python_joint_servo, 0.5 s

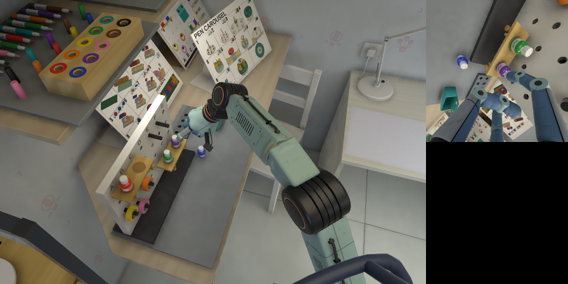R joints 31 16 70 34 60 -54, 596 -219 166, 55 13 -82, 80 18 57, 41, tips 0 29 102, 25 14 147, -25 14 147. Torso joints 117. Camera 155 264 938, 36 -51 -78, -84 -53 -4
arm.servo_j([0.547, 0.288, 1.224, 0.592, 1.047, -0.936])
arm.gripper.move(0.041)
arm.move_thumb(0.000, 0.029, 0.102)
arm.move_index(0.025, 0.014, 0.147)
arm.move_middle(-0.025, 0.014, 0.147)
torso.move(0.117)

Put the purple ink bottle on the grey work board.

arm.servo_j([0.530, 0.285, 1.170, 0.574, 1.085, -0.888])
